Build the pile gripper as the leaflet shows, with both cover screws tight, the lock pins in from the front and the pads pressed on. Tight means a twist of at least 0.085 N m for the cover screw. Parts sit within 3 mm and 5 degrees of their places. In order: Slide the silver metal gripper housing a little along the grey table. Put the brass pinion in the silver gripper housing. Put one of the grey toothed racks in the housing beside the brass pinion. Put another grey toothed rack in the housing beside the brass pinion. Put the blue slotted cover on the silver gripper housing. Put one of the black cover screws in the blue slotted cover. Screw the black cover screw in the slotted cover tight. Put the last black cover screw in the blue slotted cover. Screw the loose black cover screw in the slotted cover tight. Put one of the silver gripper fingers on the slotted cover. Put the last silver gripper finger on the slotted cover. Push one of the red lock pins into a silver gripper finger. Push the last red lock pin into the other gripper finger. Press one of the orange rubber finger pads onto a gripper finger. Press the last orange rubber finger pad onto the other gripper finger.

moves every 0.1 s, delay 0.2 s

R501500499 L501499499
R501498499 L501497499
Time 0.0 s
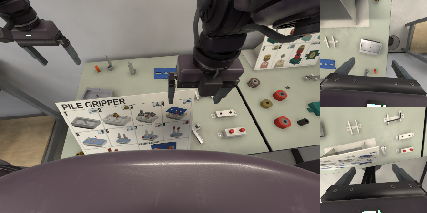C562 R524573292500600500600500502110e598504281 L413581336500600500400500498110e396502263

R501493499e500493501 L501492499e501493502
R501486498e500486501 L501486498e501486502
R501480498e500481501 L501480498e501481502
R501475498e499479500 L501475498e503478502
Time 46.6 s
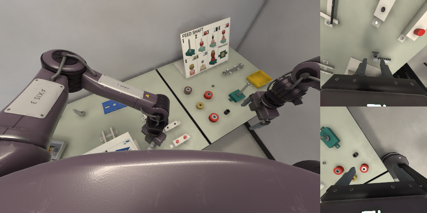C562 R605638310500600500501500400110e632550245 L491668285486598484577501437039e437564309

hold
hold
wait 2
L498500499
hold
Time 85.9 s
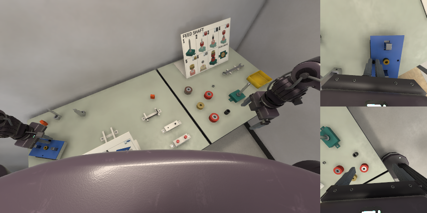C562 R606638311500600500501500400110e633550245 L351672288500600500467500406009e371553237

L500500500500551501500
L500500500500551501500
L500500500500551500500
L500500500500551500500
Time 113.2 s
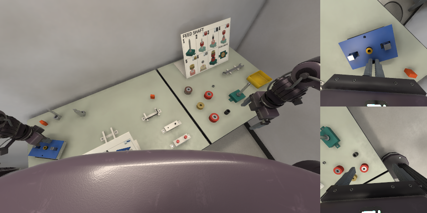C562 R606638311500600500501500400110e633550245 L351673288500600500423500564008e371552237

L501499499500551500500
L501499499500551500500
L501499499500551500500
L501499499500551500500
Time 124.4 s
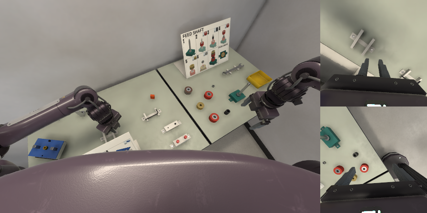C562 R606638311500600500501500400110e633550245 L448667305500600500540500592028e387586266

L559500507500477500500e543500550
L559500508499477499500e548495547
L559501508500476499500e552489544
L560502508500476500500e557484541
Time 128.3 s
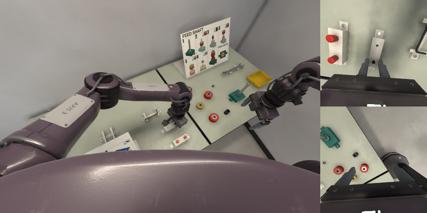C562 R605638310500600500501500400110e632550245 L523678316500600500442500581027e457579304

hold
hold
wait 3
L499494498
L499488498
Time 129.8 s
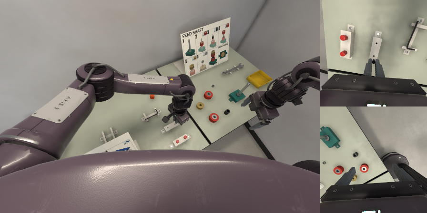C562 R605638310500600500501500400110e632550245 L523667316500600500441500581009e455572306

L486498511501493500500
L470496514501488500500
L455495513500483499500e462489505
L447495508500480499500e454487503
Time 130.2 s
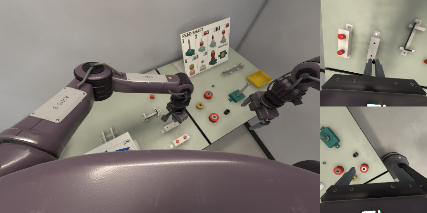C562 R605638310500600500501500400110e632550245 L519666319500600500436499577009e449572307

L443495501500479500500e450494497
L442495497500479500500e449497492
L442495496499479500500
L441495493499479500500
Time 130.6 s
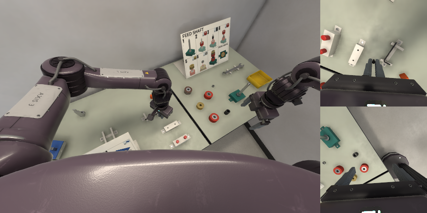C562 R605638310500600500502500400110e632550244 L496664321500600500416500554009e426568306

L440496489500479500500
L440495489500478500500
L440495490500478500500e454491469
L441496490500479501500e458489467
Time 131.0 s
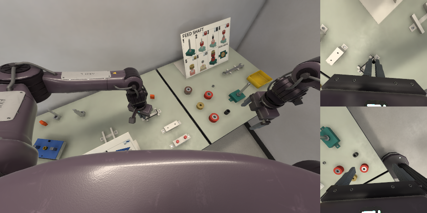C562 R606638310500600500501500400110e632550244 L471662318500600500403500524009e402566295

L442496490500479501500e462490464
L442494488499479500500e465490460
L441493486499479500500
L441495484500479500500
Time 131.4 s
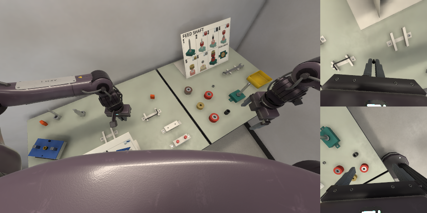C562 R606638310500600500501500400110e633551245 L445660314500600500400500491009e384561278

L442497482500479500500
L443497481500479500500
L445496481500479500500
L444497481500479501500
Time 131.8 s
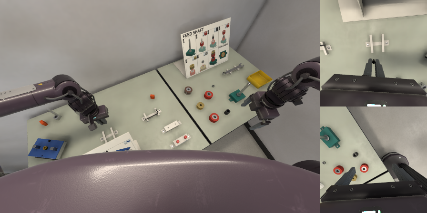C562 R606638310500600500501500400110e633550245 L420658307500600500408500460009e374557256

L444498481500479501500
L444499481500479500500
L444501481500479500500
L445502480500479500500
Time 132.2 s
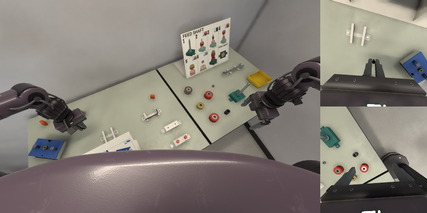C562 R606638311500600500501500400110e633550245 L396657299500600500426500433009e371552237

L446503477500479501500
L448504474501479501500
L450506471501479500500e502496482
L453510467500479500500e502499485
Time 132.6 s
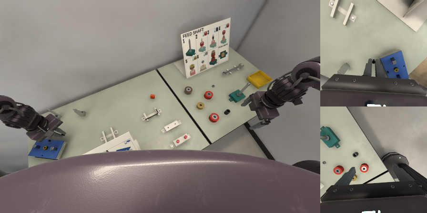C562 R606638311500600500501500400110e633550245 L372658290500600500451500413009e371549226

L457514467500480500500e501501489
L469515469500483501500e501501491
L482515473500487501500
L492511481500491500500
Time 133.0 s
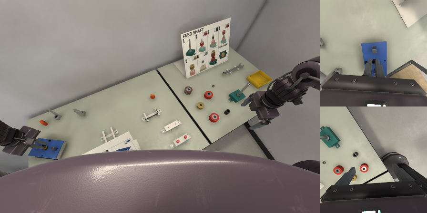C562 R606638311500600500501500400110e633550246 L352664276500600500481500402009e372549221

L499507488500495500500
L501503495
hold
hold
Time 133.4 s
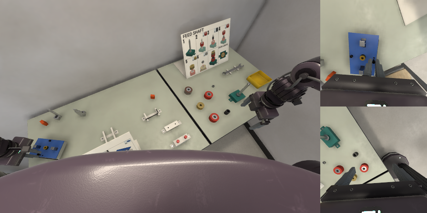C562 R606638311500600500501500400110e633550246 L349669269500600500492500400009e372548220

hold
hold
L501499499
L502499499
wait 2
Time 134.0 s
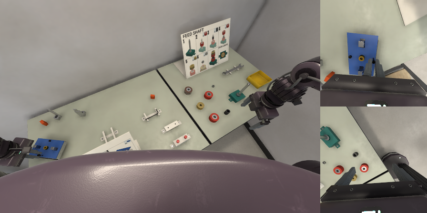C562 R606638311500600500501500400110e633550246 L349669269500600500492500400009e372548220

L501500499
hold
hold
L501501500
L501503500
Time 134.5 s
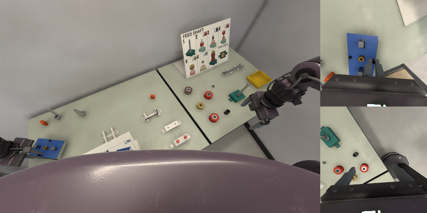C562 R606638311500600500501500400110e633550246 L349669269500600500492500400009e372548220

L500503500
L500502500
L500502499
L500502498
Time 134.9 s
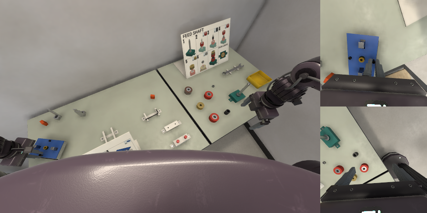C562 R606638311500600500501500400110e633550246 L349670270500600500492500400009e372549221

L501502498
L501502499
hold
L501500500
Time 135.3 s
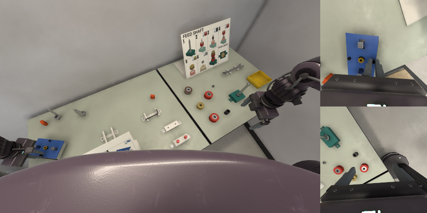C562 R606638311500600500501500400110e633550246 L349672270500600500492500400009e372549222

hold
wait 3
L500500500
L500502500
L500503499
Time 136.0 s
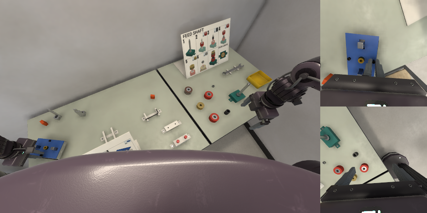C562 R606638311500600500501500400110e633550246 L349672270500600500492500400009e372549222

L501504499
hold
hold
hold
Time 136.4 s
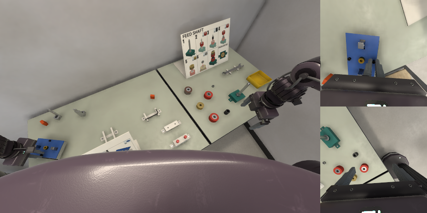C562 R606639311500600500501500400110e633550246 L349672270499600500492500400009e371549223

L500500499
L500497499
L500496498
hold
L500499498
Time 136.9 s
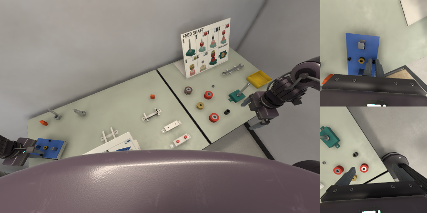C562 R606638311500600500501500400110e633550245 L349672270500600500492500400009e372549222

L500501498
L500503498
L500503499
L500502498500499500500
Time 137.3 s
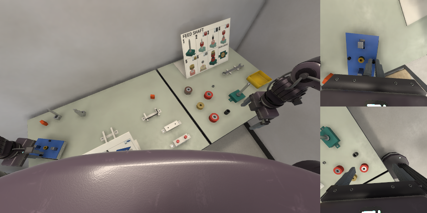C562 R606638311500600500501500400110e633550246 L349672270500600500492500400009e372549222

L500502498
L500501498500500500500
hold
hold
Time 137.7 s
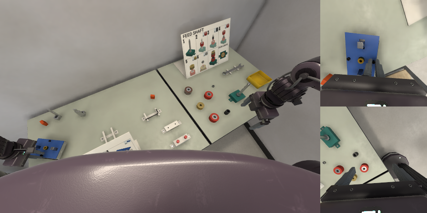C562 R606638311500600500501500400110e633550245 L349673270500600500493500400009e372549223

L500501499
hold
L501501500
L501501500500503500500
L501501500500521500500
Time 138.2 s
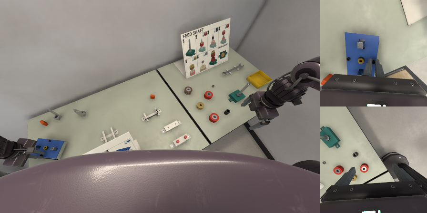C562 R606638311500600500501500400110e633550246 L349673270500600500493500400009e372549223

L501501500500541500500
L501501500500550500500
L502501500500552500500
L502501500500552499500
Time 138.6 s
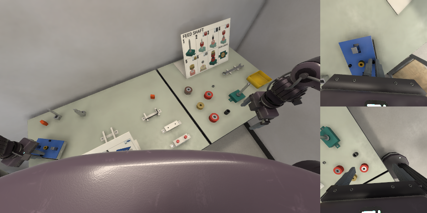C562 R606638311500600500501500400110e633550246 L349673270500600500445500416009e371548224

L502502500500552499500e499501502
L502502500500552500500
L502501500500552500500
L502502500500552499500
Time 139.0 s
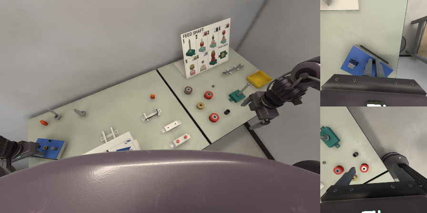C562 R606638311500600500501500400110e633550246 L349673270499600500402499479009e371548224

L502502501500552499500
L502502500500552500500
L502501500501552500500
L502501500500552499500
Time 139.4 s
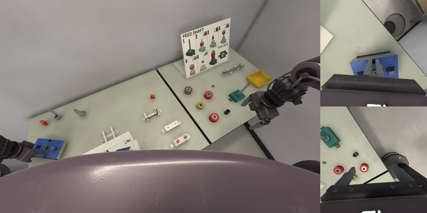C562 R606638311500600500501500400110e633550246 L349673270499600500415500553009e371547226

L502501500500552499500
L502501500500552500500e499503500
L502501500501552500500
L502501500501552499500
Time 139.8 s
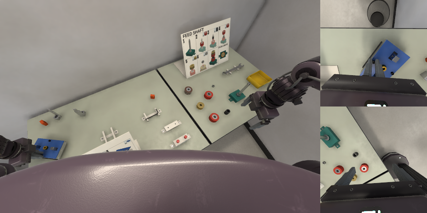C562 R606638311500600500501500400110e633550246 L349673270499600500477500597009e371546226

L502501499500552499500
L502501499500552500500
L502501499500552500500
L502501499500552500500
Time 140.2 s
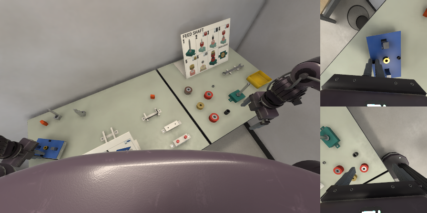C562 R606638311500600500501500400110e633550246 L349673270500600500552500586009e371546227

L502501500500552499500
L502500500500552499500
L502500500500548500500
L502500500500530500500
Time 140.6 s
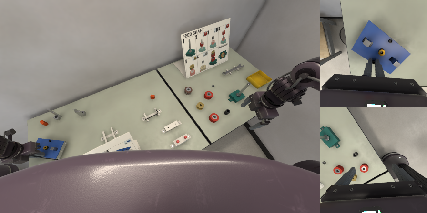C562 R606638311500600500501500400110e633550246 L349673270500600500599500516009e371545228

L502500500500511500500
hold
hold
L501500500500500499515
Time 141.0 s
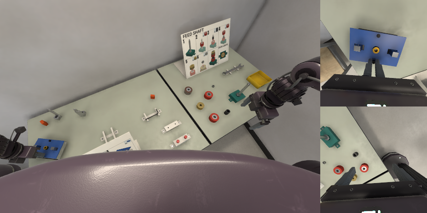C562 R606638311500600500501500400110e633550246 L349673270500600500600500498009e371545228

L501500500500500499513
hold
hold
L501501499
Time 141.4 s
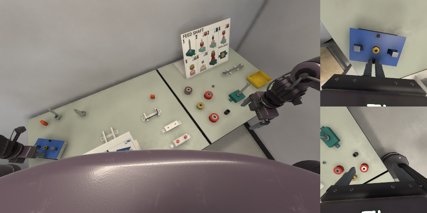C562 R606638311500600500501500400110e633550246 L349673270500600499600500497009e371545228

L499501497501496500500
L499501497500478500500
L500500498500459500500
L501499499500451500500e500504496
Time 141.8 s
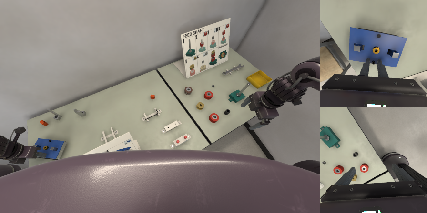C562 R606638311500600500501500400110e633550245 L349674269501600500599500512022e371545228

L500499499500449501500
L500499500500449501500
L501499498500449500500
L501499499500449500500
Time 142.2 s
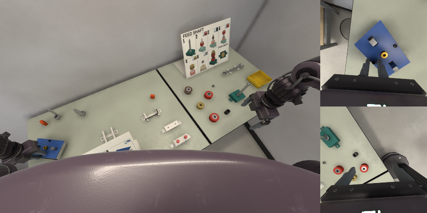C562 R606638311500600500501500400110e633550245 L349673269500600500564500577022e371546227

L501500500500449500500
L501500500500449500500
L500499499500449500500
L500499499500449500500
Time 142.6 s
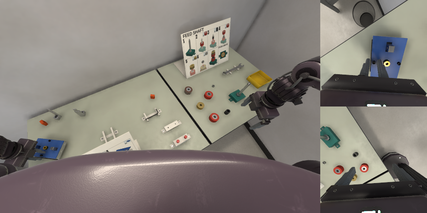C562 R606638311500600500501500400110e633550245 L349673270500600500492500600022e371546227

L500500499500449500500e499504496
L501500499500449500500
L501500499500449500500
L500500498500449500500
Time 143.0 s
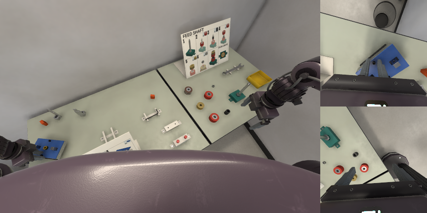C562 R606638311500600500501500400110e633550246 L349674270500600500424500565022e371547226

L500499499500449500500
L500499499500449500500
L500499499500449500500
L500499499500449500500
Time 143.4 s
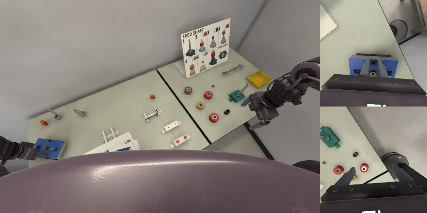C562 R606638311500600500501500400110e633550246 L349674269500600500400500493022e371548225

L501499499500449500500e500504497
L501499499500450500500
L501499499500449500500
L500499499500449500500
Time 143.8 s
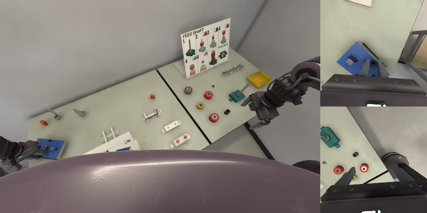C562 R606638311500600500501500400110e633550245 L349673269500600500433500426022e372548224

L500499500500453500478
L501499500500470500500
L501499500500489500500
hold
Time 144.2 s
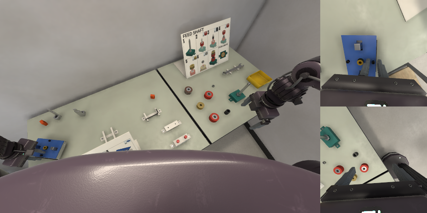C562 R606638311500600500501500400110e633550245 L349673270500600500491500400022e372549224

hold
hold
L500499499500504500500
L500499499500522500500
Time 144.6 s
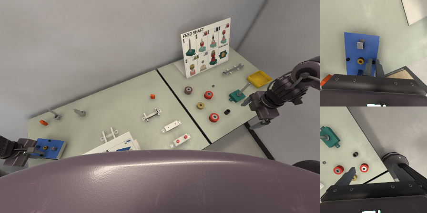C562 R606638311500600500501500400110e633550245 L349673270500600500492500400009e372549224

L501499499501541500500
L501500499501550500500e499500500
L501500499500551500500
L501500499500551500500
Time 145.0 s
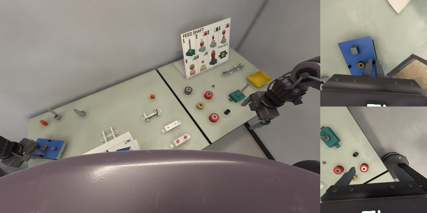C562 R606638311500600500501500400110e633550245 L349673270500600500444500417009e372548224

L501500499500551500500
L501500499500551500500
L501499499500551500500
L501500499500551500500
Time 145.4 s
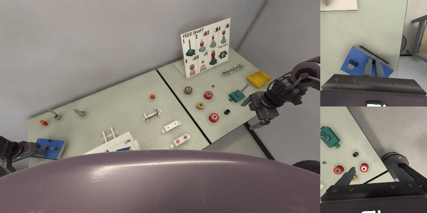C562 R606638311500600500501500400110e633550246 L349673270500600500402500480009e371548225

L501500499500551500500
L501500499500551500500e499501499
L501499499500551500500
L501499499500550500500
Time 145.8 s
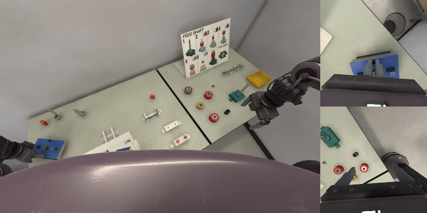C562 R606638311500600500501500400110e633550245 L349674270500600500416500555009e371547226

L501499498500551500500
L501499499500551500500
L501499499500551500500
L500499499500551500500
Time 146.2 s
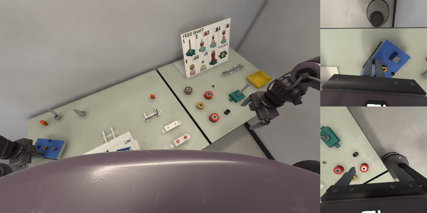C562 R606638311500600500501500400110e633550245 L349674270500600500478500598009e371546226

L500499499500551500500
L500499499501551500500
L500499499501551500500
L501499499500550500500
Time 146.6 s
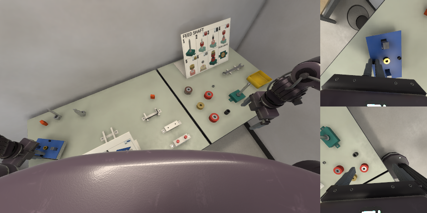C562 R606638311500600500501500400110e633550245 L349674270500600500553500585009e371546227

L501499499500551500500e500500499
L501499499500551500500
L501499498500548500500
L501499498500530500500
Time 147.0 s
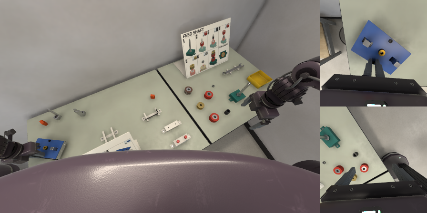C562 R606638311500600500501500400110e633550245 L349673270500600500597500524009e371545228

L501499498500510500500
hold
hold
L501498498500500500514
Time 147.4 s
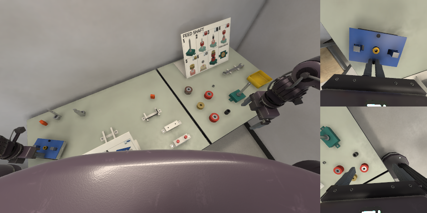C562 R606638311500600500501500400110e633550245 L349673270500600500600500498009e371544228

L500498498500501500513
hold
hold
L502499500500499500500
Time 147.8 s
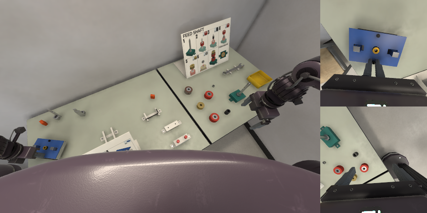C562 R606638311500600500501500400110e633550245 L349673269500600500600500497023e371544228

L502500500500495500500
L501500500500478500500
L500500500500459500500
L500499499500451500500
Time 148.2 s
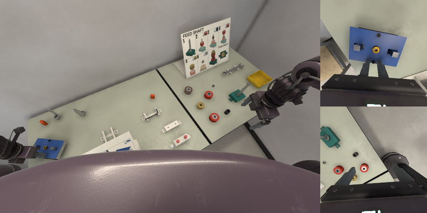C562 R606638311500600500501500400110e633550245 L349673269500600500599500512022e371544228

L500499499500449500500
L500499499500449500500
L501500499500449500500e499505497
L500499499500449500500
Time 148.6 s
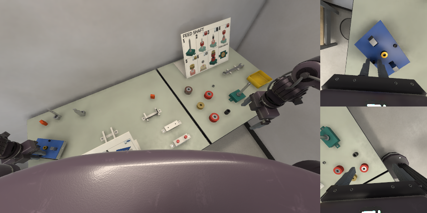C562 R606638311500600500501500400110e633550245 L349673270501600500564500577022e371545228

L500498501500449501500
L500499497499449500500
L501499498500449500500
L501500499500449500500
